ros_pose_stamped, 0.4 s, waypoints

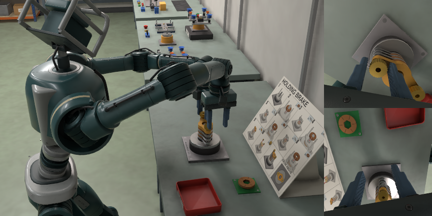R 508 -155 208, 0 1 -100, -100 7 0, 47. L 546 50 138, 1 0 -100, 23 -97 0, 37. Base. Camera -27 -1226 883, 27 85 -46, 95 -31 -1
right_pose: {position: {x: 0.5076, y: -0.1548, z: 0.2075}, orientation: {x: -0.682, y: 0.731, z: 0.001, w: 0.004}}
right_gripper: {position: 0.0474}
left_pose: {position: {x: 0.5464, y: 0.0500, z: 0.1381}, orientation: {x: 0.993, y: 0.115, z: 0.003, w: 0.002}}
left_gripper: {position: 0.0367}
base: {forward: 0.0000, left: 0.0000, turn_left: 0.000}

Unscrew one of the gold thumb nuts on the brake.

right_pose: {position: {x: 0.5076, y: -0.1549, z: 0.2074}, orientation: {x: -0.682, y: 0.731, z: 0.001, w: 0.003}}
left_pose: {position: {x: 0.5463, y: 0.0499, z: 0.1381}, orientation: {x: 0.991, y: -0.130, z: 0.004, w: -0.002}}
left_gripper: {position: 0.0000}
base: {forward: -0.0001, left: -0.0001, turn_left: 0.000}
